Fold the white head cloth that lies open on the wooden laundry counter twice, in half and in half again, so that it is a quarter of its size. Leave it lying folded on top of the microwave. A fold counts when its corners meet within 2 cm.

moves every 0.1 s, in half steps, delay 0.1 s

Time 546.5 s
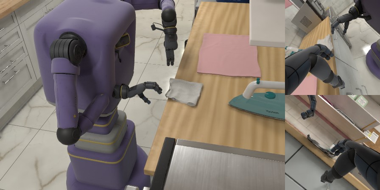C537 R494709521577563491562422492070t516497606i526582607m507582607e410702459 L515690573499599511490489599075t517505606i526415607m507415607e512652666

R502500497500502500500 L524488411512506500500
R502502497501502503500 L524490404512506500500
R501502498501502503500 L521496411510506499500
L516502423507506500500
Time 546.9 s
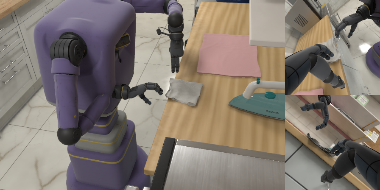C537 R495710520576564490563423491070t516497606i526582607m507582607e410702459 L521689552499598520495480598075t517505606i526415607m507415607e522651639

R500500500499502502500 L514508430506504499500
R501500498 L512514432504504498500
R503500499502502501500 L511518434503504499500e500498426
R503502499502502501500 L510520440503504499500
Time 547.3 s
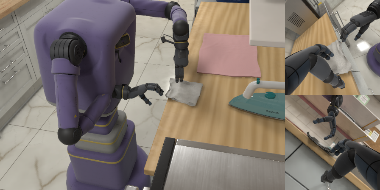C537 R495710519576564489564424490070t516497606i526582607m507582607e411703460 L524692537499597524499476597075t517505606i526415607m507415607e523651622

R500502500499502502500 L506524454
R500500500499502502500 L502530471501502498500
R502500501 L501530484
R502500501501502503500 L498526492
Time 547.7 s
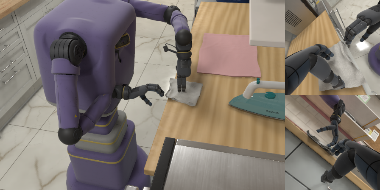C537 R496711519575565488564424489070t516497606i526582607m507582607e411703460 L525697529500597525500475597075t517505606i526415607m507415607e522652614

L497514498
R499498502500500500500
hold
hold
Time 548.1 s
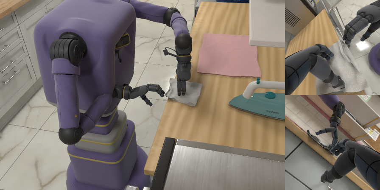C537 R496711519574566488565425489070t516497606i526582607m507582607e411703461 L525700528500597525500475597075t517505606i526415607m507415607e522654613

hold
hold
hold
L497498501
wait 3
